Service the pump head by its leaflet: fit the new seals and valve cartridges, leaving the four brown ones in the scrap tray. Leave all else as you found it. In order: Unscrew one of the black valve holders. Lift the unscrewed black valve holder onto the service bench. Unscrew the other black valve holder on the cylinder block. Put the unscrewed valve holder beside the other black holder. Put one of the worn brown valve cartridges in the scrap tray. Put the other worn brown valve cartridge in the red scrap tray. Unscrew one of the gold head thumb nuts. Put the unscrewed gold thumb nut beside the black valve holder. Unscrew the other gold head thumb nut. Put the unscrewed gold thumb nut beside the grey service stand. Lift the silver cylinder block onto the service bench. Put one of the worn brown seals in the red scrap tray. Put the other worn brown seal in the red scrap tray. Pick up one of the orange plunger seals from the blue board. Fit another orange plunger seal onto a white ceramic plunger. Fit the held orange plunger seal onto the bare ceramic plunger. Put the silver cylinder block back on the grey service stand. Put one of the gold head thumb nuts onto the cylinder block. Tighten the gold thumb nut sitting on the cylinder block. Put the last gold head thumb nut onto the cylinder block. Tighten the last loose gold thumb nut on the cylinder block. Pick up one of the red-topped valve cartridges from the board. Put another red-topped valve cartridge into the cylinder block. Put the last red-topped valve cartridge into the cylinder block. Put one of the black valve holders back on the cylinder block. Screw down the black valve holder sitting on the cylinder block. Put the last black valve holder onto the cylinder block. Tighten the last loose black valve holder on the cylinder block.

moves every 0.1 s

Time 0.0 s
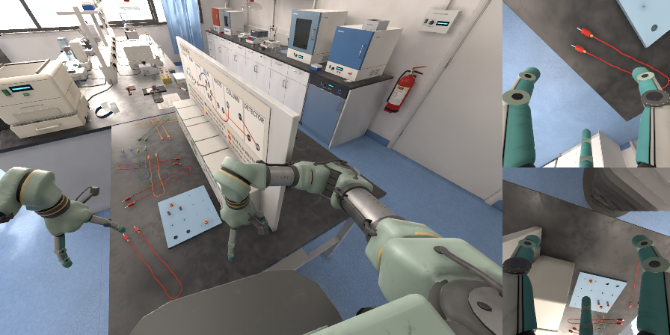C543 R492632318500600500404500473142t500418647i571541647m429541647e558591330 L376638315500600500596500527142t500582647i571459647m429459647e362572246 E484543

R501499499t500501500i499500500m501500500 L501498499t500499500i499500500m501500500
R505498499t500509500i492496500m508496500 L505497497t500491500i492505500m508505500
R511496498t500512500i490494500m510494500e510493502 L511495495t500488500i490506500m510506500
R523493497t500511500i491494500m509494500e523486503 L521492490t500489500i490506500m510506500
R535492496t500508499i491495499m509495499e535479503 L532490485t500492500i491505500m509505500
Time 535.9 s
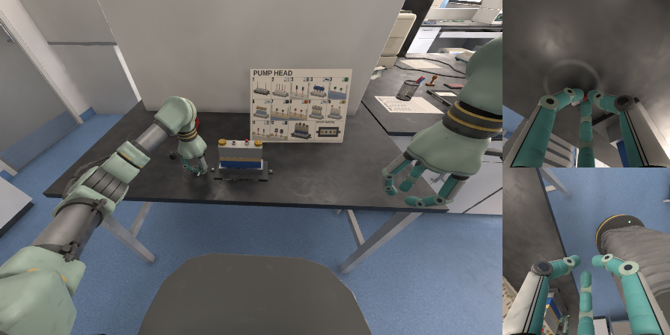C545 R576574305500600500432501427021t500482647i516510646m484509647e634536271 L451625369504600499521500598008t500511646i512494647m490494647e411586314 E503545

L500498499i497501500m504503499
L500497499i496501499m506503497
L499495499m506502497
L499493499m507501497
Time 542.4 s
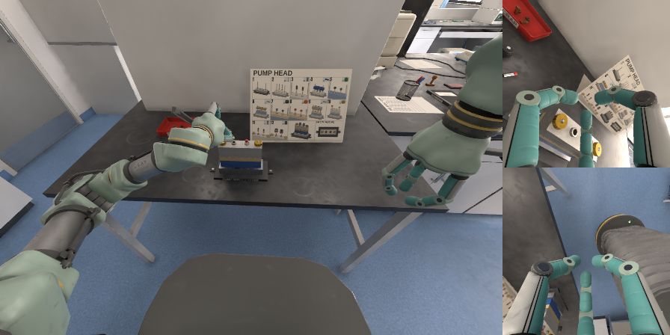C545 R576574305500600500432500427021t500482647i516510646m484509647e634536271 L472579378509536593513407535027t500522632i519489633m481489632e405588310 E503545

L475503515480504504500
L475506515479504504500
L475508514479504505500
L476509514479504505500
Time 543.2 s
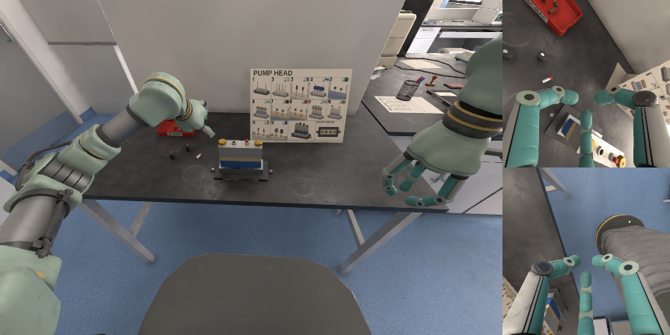C545 R576574305501600500432501427021t500482647i516510646m484509647e634536271 L458587387510574566526434570027t500522632i519489633m481489632e398573311 E503545

L481513513480504505500
L482512512480504505500
L483510510480503505500
L484507509480503504500
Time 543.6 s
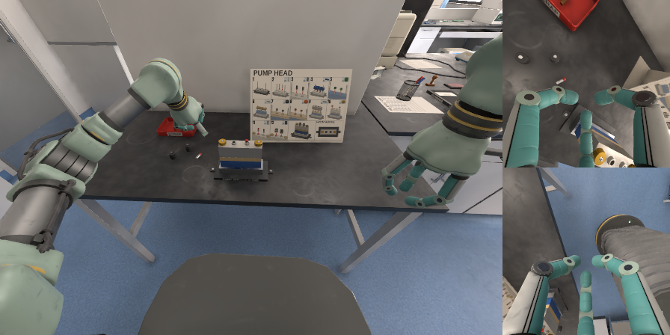C545 R576574305501600500432501427021t500482647i516510646m484509647e634536271 L452592390508588547532453582027t500522632i519489633m481489632e402568314 E503545

L486507509480503504500
L487507509480504504500
L489510509480504505500
L490515508480504505500
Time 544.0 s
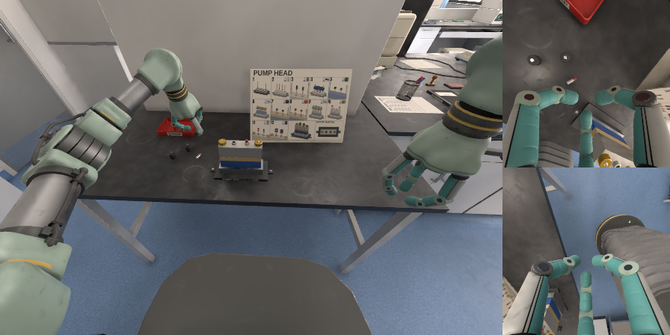C545 R576574305501600500432501427021t500482647i516510646m484509647e634536271 L448596393505597526537474589027t500522632i519489633m481489632e410562319 E503545

L492524506481504505500
L494532505481504505500
L496539503484503504500
L497541501487502503500
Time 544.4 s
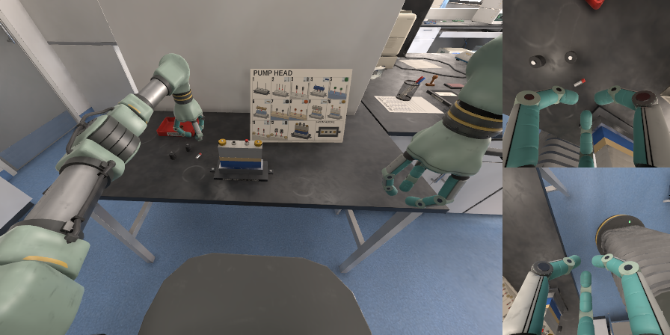C545 R576574305501600500432501427021t500482647i516510646m484509647e634536271 L446606395501600505542495591027t500522632i519489633m481489632e425559324 E503545

L498537499492501502500
L498531498
L498519498
L498510497
